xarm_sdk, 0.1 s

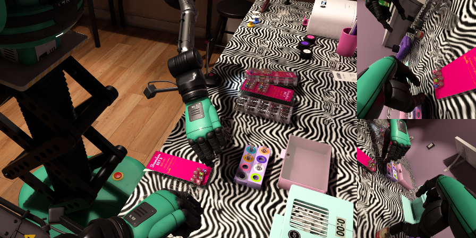R 558 -319 115, 48 32 -82, 24 85 47, 40, tips 15 9 125, 15 84 126, 6 43 74, -10 40 66, -22 40 60. L 537 -103 59, 45 0 -89, -27 95 -14, 5, tips 15 -32 124, 15 -62 126, 6 -43 74, -9 -40 66, -21 -39 59. Camera 658 -595 614, -28 70 -66, 93 37 0
right.set_servo_cartesian([557.9, -319.4, 114.6, 150.2, 19.4, 153.4])
right.set_gripper_position(350)
right.move_thumb(15.1, 9.2, 124.5)
right.move_index(15.1, 84.0, 125.6)
right.move_middle(6.3, 43.4, 74.2)
right.move_ring(-10.3, 40.1, 66.3)
right.move_little(-21.6, 39.6, 59.7)
left.set_servo_cartesian([536.9, -102.5, 58.7, -171.3, 25.2, -160.3])
left.set_gripper_position(45)
left.move_thumb(14.7, -32.3, 124.0)
left.move_index(15.3, -61.6, 125.5)
left.move_middle(6.3, -43.2, 74.4)
left.move_ring(-9.5, -39.8, 65.9)
left.move_little(-21.5, -38.6, 59.4)

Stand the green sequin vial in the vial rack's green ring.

right.set_servo_cartesian([557.9, -319.5, 114.6, 150.2, 19.4, 153.5])
right.set_gripper_position(348)
right.move_thumb(15.2, 8.4, 124.1)
right.move_index(15.0, 84.5, 125.6)
right.move_middle(6.3, 43.4, 74.3)
right.move_ring(-9.8, 40.1, 66.2)
right.move_little(-21.4, 39.3, 59.1)
left.set_servo_cartesian([535.2, -104.6, 53.6, -175.7, 28.2, -170.2])
left.set_gripper_position(47)
left.move_thumb(14.8, -32.5, 124.1)
left.move_index(14.9, -61.5, 125.4)
left.move_middle(6.3, -43.1, 74.3)
left.move_ring(-9.5, -39.9, 65.3)
left.move_little(-21.4, -38.6, 59.5)
